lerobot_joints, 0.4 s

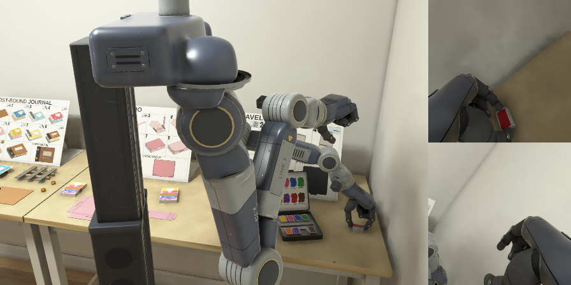R joints 1 16 -39 136 0 -74 10, 406 30 397, 51 34 -79, 66 44 61, 25, tips 15 19 125, 15 75 125, 6 43 74, -10 40 66, -22 39 59. L joints 40 37 -72 61 40 -40 -7, 577 171 17, 0 0 -100, -92 40 0, 16, tips 15 -25 124, 15 -67 125, 6 -44 73, -10 -40 64, -21 -39 58. Torso joints 701. Base. Camera 43 -753 695, 8 92 -37, 100 -9 -2
{"right_j1.pos": 1.0, "right_j2.pos": 16.5, "right_j3.pos": -38.8, "right_j4.pos": 135.9, "right_j5.pos": 0.2, "right_j6.pos": -74.4, "right_j7.pos": 10.2, "right_grip.pos": 26, "right_thumb_x.pos": 15.2, "right_thumb_y.pos": 18.6, "right_thumb_z.pos": 124.9, "right_index_x.pos": 15.2, "right_index_y.pos": 74.5, "right_index_z.pos": 125.4, "right_middle_x.pos": 6.3, "right_middle_y.pos": 43.3, "right_middle_z.pos": 74.2, "right_ring_x.pos": -9.8, "right_ring_y.pos": 40.4, "right_ring_z.pos": 66.3, "right_little_x.pos": -21.6, "right_little_y.pos": 38.6, "right_little_z.pos": 59.1, "left_j1.pos": 40.0, "left_j2.pos": 36.6, "left_j3.pos": -72.1, "left_j4.pos": 61.2, "left_j5.pos": 40.1, "left_j6.pos": -40.1, "left_j7.pos": -6.8, "left_grip.pos": 17, "left_thumb_x.pos": 15.2, "left_thumb_y.pos": -24.5, "left_thumb_z.pos": 124.2, "left_index_x.pos": 15.4, "left_index_y.pos": -67.0, "left_index_z.pos": 125.3, "left_middle_x.pos": 6.5, "left_middle_y.pos": -43.7, "left_middle_z.pos": 72.5, "left_ring_x.pos": -9.7, "left_ring_y.pos": -40.4, "left_ring_z.pos": 64.4, "left_little_x.pos": -21.5, "left_little_y.pos": -39.1, "left_little_z.pos": 58.0, "t1.pos": 701.1, "forward.pos": 0.0, "left.pos": 0.0, "turn_left.pos": 0.0}

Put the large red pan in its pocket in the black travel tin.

{"right_j1.pos": 1.0, "right_j2.pos": 16.5, "right_j3.pos": -38.8, "right_j4.pos": 135.9, "right_j5.pos": 0.1, "right_j6.pos": -74.4, "right_j7.pos": 10.2, "right_grip.pos": 26, "right_thumb_x.pos": 15.5, "right_thumb_y.pos": 18.2, "right_thumb_z.pos": 124.8, "right_index_x.pos": 15.2, "right_index_y.pos": 74.3, "right_index_z.pos": 125.4, "right_middle_x.pos": 6.2, "right_middle_y.pos": 44.0, "right_middle_z.pos": 73.9, "right_ring_x.pos": -9.8, "right_ring_y.pos": 40.5, "right_ring_z.pos": 66.4, "right_little_x.pos": -21.1, "right_little_y.pos": 38.2, "right_little_z.pos": 58.8, "left_j1.pos": 40.8, "left_j2.pos": 36.7, "left_j3.pos": -72.0, "left_j4.pos": 62.9, "left_j5.pos": 39.6, "left_j6.pos": -41.4, "left_j7.pos": -6.3, "left_grip.pos": 1, "left_thumb_x.pos": 16.1, "left_thumb_y.pos": -40.1, "left_thumb_z.pos": 120.0, "left_index_x.pos": 17.4, "left_index_y.pos": -52.7, "left_index_z.pos": 120.6, "left_middle_x.pos": 6.5, "left_middle_y.pos": -43.7, "left_middle_z.pos": 68.7, "left_ring_x.pos": -9.7, "left_ring_y.pos": -40.4, "left_ring_z.pos": 60.1, "left_little_x.pos": -20.4, "left_little_y.pos": -40.1, "left_little_z.pos": 54.3, "t1.pos": 701.2, "forward.pos": 0.1, "left.pos": 0.0, "turn_left.pos": 0.0}
